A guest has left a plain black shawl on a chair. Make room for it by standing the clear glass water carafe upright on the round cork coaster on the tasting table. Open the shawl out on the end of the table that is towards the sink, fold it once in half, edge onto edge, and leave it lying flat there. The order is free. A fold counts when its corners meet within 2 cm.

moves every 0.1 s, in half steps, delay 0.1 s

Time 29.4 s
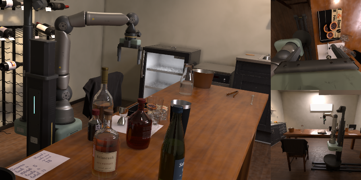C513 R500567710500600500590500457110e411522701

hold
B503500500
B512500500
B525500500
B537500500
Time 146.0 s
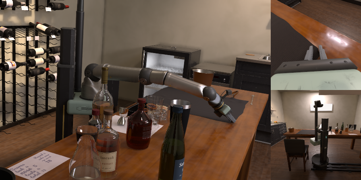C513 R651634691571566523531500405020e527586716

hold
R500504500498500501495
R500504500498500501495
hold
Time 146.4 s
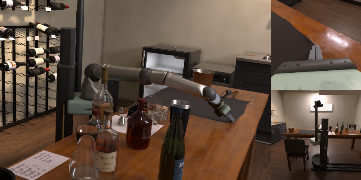C513 R651633692571566523531500405002e527585715

hold
hold
R500506500
hold
hold
R500500500
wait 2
R500498500
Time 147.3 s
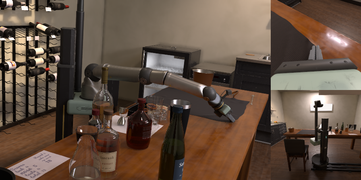C513 R651633691571566523531500405002e527585715

R500488500
R500478500500502500495
R500482500
hold
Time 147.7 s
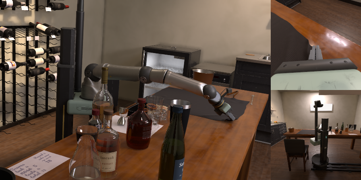C513 R651631691571567522530500405002e527583715

hold
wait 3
R489478509499494503500
R475454519500488504500
R461432527499482507500
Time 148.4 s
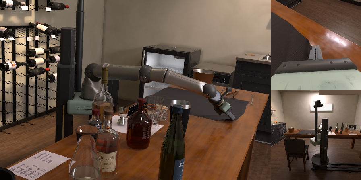C513 R650629692570567523532499405002e526580715

R453428532497478508500
R442428538497476508500
R435438541497474508500
R426450545497470508500
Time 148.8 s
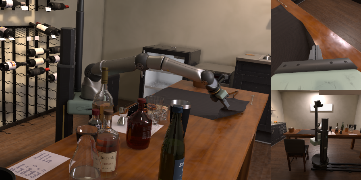C513 R640613699563571532546499411002e519562713

R417458546496466506500
R413464546496466506500
R413468546496466506500
R412470544496466506500
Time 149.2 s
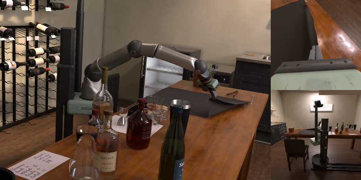C513 R623604709551575543565499424002e507545712

R412472544496466506500
R408476546496466506500
R406482545494466507500
R406488545493466505500
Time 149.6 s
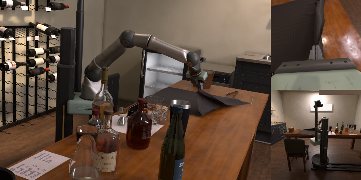C513 R603597720536578551582499443002e496533713

R407496542495464504500
R410504539495466504500
R414512537495468504500
R415518534494468502500
